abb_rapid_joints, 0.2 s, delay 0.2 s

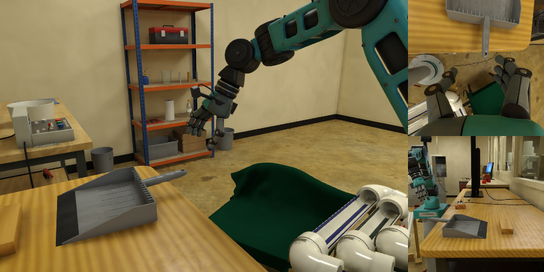R joints 90 29 88 -34 44 24, 154 -542 1099, 40 -21 -89, 2 -97 24, 63, tips 0 -40 122, 19 38 124, 0 38 123, -19 39 123. Camera 519 86 1320, -49 -83 -29, -86 51 -2
MoveAbsJ [90.1,28.8,88.0,-34.3,44.4,24.3], vmax, fine, tool0;
g_MoveTo 63.2;
Set_thumb [0.0,-40.1,122.2];
Set_index [19.3,38.0,123.6];
Set_middle [0.0,37.9,123.5];
Set_ring [-19.3,38.7,123.4];

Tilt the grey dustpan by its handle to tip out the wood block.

Stop;
